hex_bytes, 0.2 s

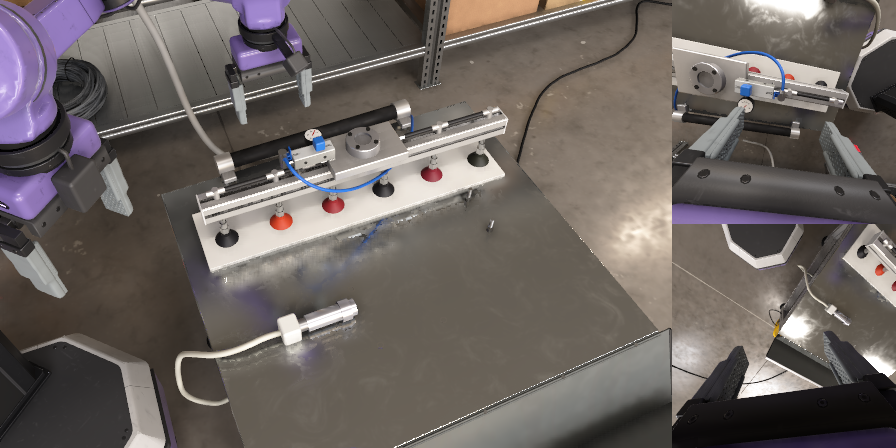R -247 470 353, 0 100 0, 39 0 92, 94. L -108 644 749, 0 100 0, -93 0 -38, 94. Camera 1535, -1 79 62, 100 1 0

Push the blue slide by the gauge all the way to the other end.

done
